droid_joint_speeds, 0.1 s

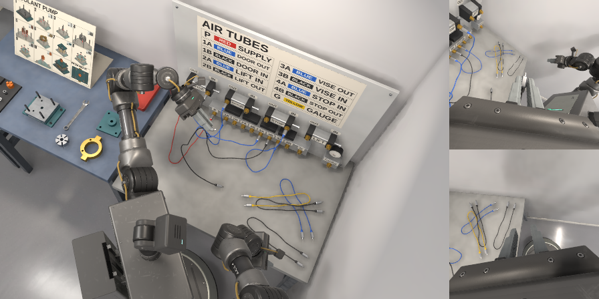R joints 149 7 -106 132 -70 23 55, 407 -118 280, 43 -21 -88, -43 -90 0, 28. L joints 150 83 -80 126 -72 48 -35, 339 334 445, 45 -70 -56, -56 -71 43, 12. Torso joints 655. Base. Camera 110 -330 1692, 18 40 -90, 94 -32 5

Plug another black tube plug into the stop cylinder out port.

[0.00, 0.00, 0.00, 0.00, 0.00, 0.00, 0.00, 0.75, -0.02, 0.00, -0.01, -0.02, 0.00, -0.01, -0.02, 1.00, 0.000, 0.000, 0.000, 0.00]
